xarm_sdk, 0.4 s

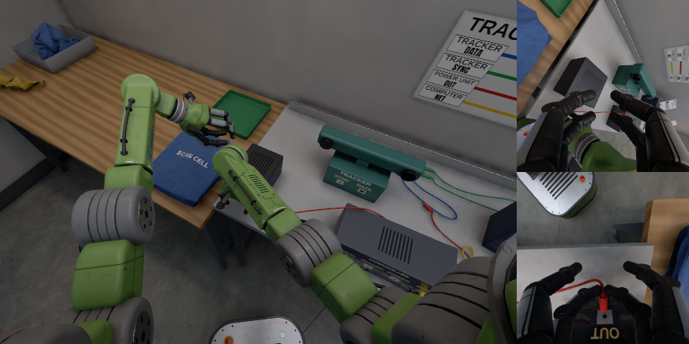R 524 15 891, 5 -3 -100, 58 81 0, 59, tips 18 -37 147, 18 38 147, -18 8 143, -18 -8 143. L 638 31 1115, 11 -70 -70, -4 -71 70, 20, tips 18 18 146, 18 -18 147, -18 -18 147, -18 18 147. Base. Head -6 55. Camera 107 -7 1667, 57 -6 -82, -11 -99 0
right.set_servo_cartesian([523.7, 15.0, 891.5, 180.0, 3.3, 144.5])
right.set_gripper_position(397)
right.move_thumb(18.4, -37.3, 146.9)
right.move_index(18.4, 37.5, 146.9)
right.move_middle(-18.4, 8.4, 142.8)
right.move_ring(-18.4, -8.4, 142.9)
left.set_servo_cartesian([637.5, 31.3, 1115.3, 135.0, -5.9, 2.8])
left.set_gripper_position(134)
left.move_thumb(18.4, 17.9, 146.4)
left.move_index(18.4, -18.0, 147.0)
left.move_middle(-18.4, -18.3, 146.5)
left.move_ring(-18.4, 17.6, 146.6)
base.move(0.0, 0.0, 0.0)
head.move(-6.1, 54.9)

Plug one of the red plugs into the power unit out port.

right.set_servo_cartesian([527.6, 11.9, 891.6, 179.9, 3.6, 144.7])
right.set_gripper_position(398)
right.move_thumb(18.3, -37.2, 147.1)
right.move_index(18.4, 37.8, 147.0)
right.move_middle(-18.4, -7.8, 134.7)
right.move_ring(-18.4, 7.2, 134.5)
left.set_servo_cartesian([637.6, 31.4, 1115.2, 135.0, -5.8, 2.8])
left.set_gripper_position(133)
left.move_index(18.4, -17.2, 147.1)
left.move_middle(-18.4, -18.5, 146.5)
left.move_ring(-18.4, 17.5, 146.7)
base.move(0.0, -0.2, 0.0)
head.move(-6.1, 54.8)
